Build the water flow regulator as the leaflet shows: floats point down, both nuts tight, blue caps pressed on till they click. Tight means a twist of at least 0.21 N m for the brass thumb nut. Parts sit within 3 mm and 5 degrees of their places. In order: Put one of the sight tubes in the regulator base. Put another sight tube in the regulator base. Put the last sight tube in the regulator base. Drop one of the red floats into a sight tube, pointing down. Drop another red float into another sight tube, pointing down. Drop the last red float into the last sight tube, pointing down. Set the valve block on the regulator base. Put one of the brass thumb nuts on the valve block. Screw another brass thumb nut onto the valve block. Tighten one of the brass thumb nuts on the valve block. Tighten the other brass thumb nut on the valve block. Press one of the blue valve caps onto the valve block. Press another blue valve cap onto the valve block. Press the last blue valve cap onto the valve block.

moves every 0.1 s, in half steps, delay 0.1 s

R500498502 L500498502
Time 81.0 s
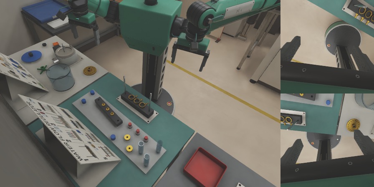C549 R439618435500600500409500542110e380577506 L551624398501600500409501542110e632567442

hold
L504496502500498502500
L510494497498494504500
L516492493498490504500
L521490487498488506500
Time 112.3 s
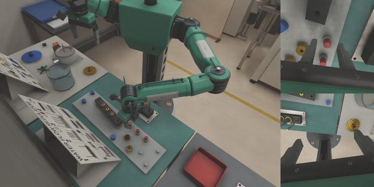C549 R439618435500600500409500542110e380577506 L489697372501600499568500574043e581630387

hold
hold
L500498502500500500460
L500498502500500500460
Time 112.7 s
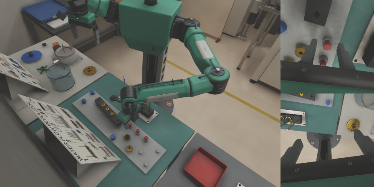C549 R439618435500600500409500542110e380577506 L489699372501600499568500574043e581631387

L502498502500500500465
hold
hold
L500498502
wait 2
L500480502
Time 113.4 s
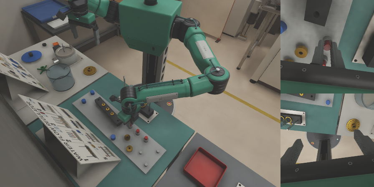C549 R439618435500600500409500542110e380577506 L489699372501600499568500574015e581631387

L500460502
L501432510
L503414520e500458502
L502408538e504452504
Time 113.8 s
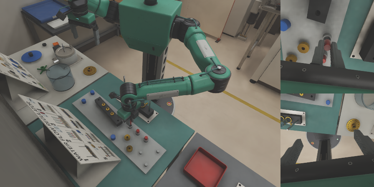C549 R439618435500600500409500542110e380577506 L489691372501600499568500574015e581628387

L501416556e500458504
L502430574e500468504
L501440584e500472504
L502452592e498472504
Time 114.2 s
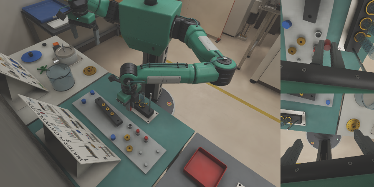C549 R439618435500600500409500542110e380577506 L490674383501600498568501574015e583619388

L502460598
L502466598
L502472592
L502486572
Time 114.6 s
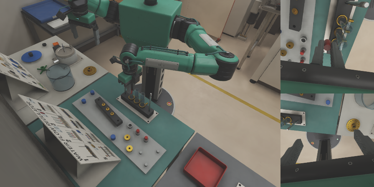C549 R439618435500600500409500542110e380577506 L490665402501600498568501574015e582613389

L501498548
L501504524
hold
hold
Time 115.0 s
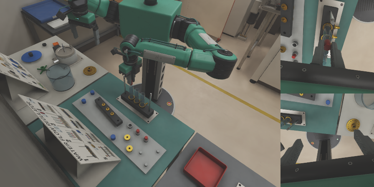C549 R439618435500600500409500542110e380577506 L490664413501600498568501574015e580612389

hold
L500502502
L500508502
L500512502
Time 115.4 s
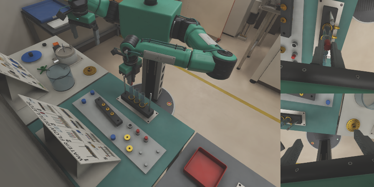C549 R439618435500600500409500542110e380577506 L490665413501600499568500574015e580612389

L502512502
L502516502
L502520502
L500518502e500506498
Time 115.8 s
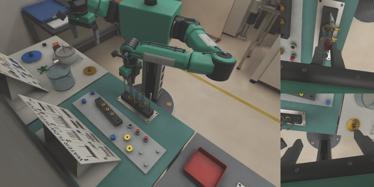C549 R439618435500600500409500542110e380577506 L490668413501600499568500574015e580614389

L500512502
L500506502
hold
hold
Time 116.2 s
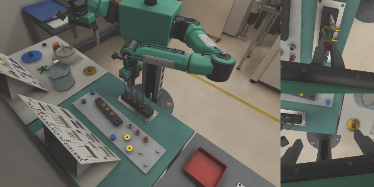C549 R439618435500600500409500542110e380577506 L490671413501600499568500574015e580615389

hold
L502498502500500500527
hold
hold
hold
